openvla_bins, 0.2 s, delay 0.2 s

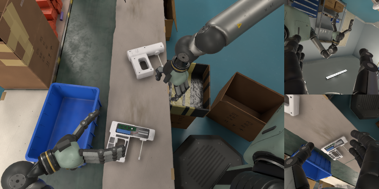R 102 -33 773, -13 42 90, 71 67 -21, 83, tips 0 -51 145, 23 50 147, 0 50 147, -23 50 147. L -104 111 571, 82 -39 41, -56 -66 49, 126, tips 0 76 145, 23 -74 147, 0 -74 147, -23 -74 147. Camera 1686, 1 -42 -91

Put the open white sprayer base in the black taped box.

119 141 134 133 110 99 170 128 128 128 128 128 128 128 128 128 128 128 128 128 128 128 128 128 128 255 128 128 128 128 128 128 128 128 128 128 128 128
